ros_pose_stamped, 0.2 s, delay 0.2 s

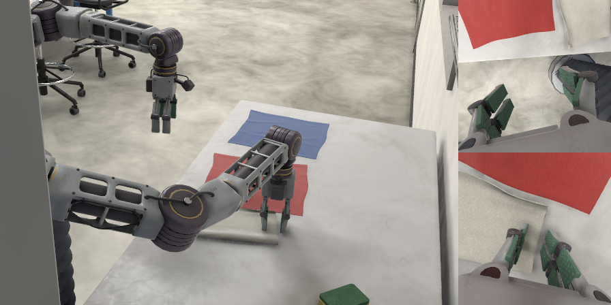R 717 -200 22, 0 0 -100, 82 -57 0, 36. L 552 149 187, -1 0 -100, -54 -84 0, 95. Camera -47 -1269 889, 44 77 -46, 88 -47 5
right_pose: {position: {x: 0.7168, y: -0.1998, z: 0.0216}, orientation: {x: -0.886, y: -0.464, z: 0.002, w: 0.001}}
right_gripper: {position: 0.0356}
left_pose: {position: {x: 0.5517, y: 0.1489, z: 0.1873}, orientation: {x: 0.960, y: -0.279, z: -0.004, w: 0.000}}
left_gripper: {position: 0.0949}

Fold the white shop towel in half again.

right_pose: {position: {x: 0.7171, y: -0.2001, z: 0.0161}, orientation: {x: -0.886, y: -0.465, z: 0.002, w: 0.001}}
left_pose: {position: {x: 0.5518, y: 0.1490, z: 0.1872}, orientation: {x: 0.960, y: -0.279, z: -0.004, w: 0.001}}
